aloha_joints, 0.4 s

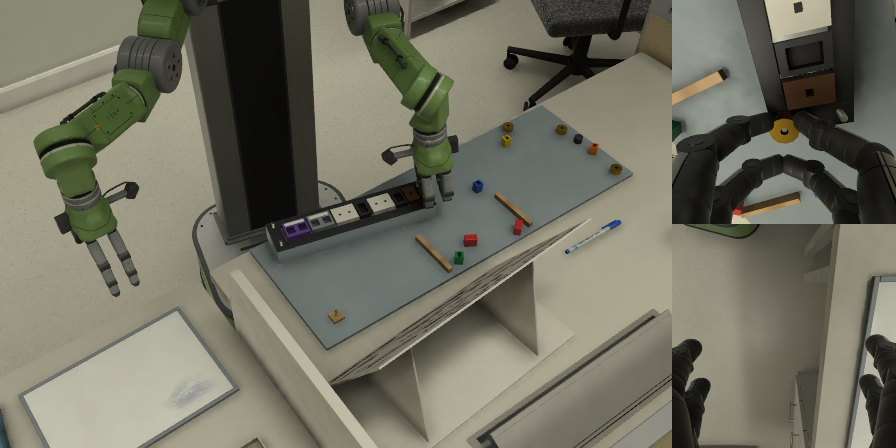R joints 35 -22 78 51 129 136 79, 407 -429 91, 0 0 -100, 97 25 0, 126, tips 18 -74 147, 18 74 147, -18 74 147, -18 -74 147. L joints -6 -29 83 48 36 -124 34, 468 187 66, 3 13 -99, -97 24 0, 13, tips 20 14 145, 18 -15 146, -18 -5 142, -18 4 142. Torso joints 673. Base. Camera 1370 -361 1129, -63 24 -74, 37 93 -2
[-0.105, -0.513, 1.446, 0.832, 0.627, -2.167, 0.599, 0.10, 0.020, 0.014, 0.145, 0.018, -0.015, 0.146, -0.018, -0.005, 0.142, -0.018, 0.004, 0.142, 0.616, -0.387, 1.359, 0.897, 2.249, 2.379, 1.374, 1.00, 0.018, -0.074, 0.147, 0.018, 0.074, 0.147, -0.018, 0.074, 0.147, -0.018, -0.074, 0.147, 0.673, 0.000, 0.000, 0.000]

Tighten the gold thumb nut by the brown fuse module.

[-0.102, -0.517, 1.442, 0.846, 0.616, -2.164, 0.560, 0.00, 0.018, -0.012, 0.132, 0.018, 0.024, 0.123, -0.018, 0.023, 0.123, -0.018, -0.025, 0.123, 0.617, -0.387, 1.359, 0.898, 2.250, 2.378, 1.374, 1.00, 0.018, -0.074, 0.147, 0.018, 0.074, 0.147, -0.018, 0.074, 0.147, -0.018, -0.074, 0.147, 0.673, 0.000, 0.000, 0.000]
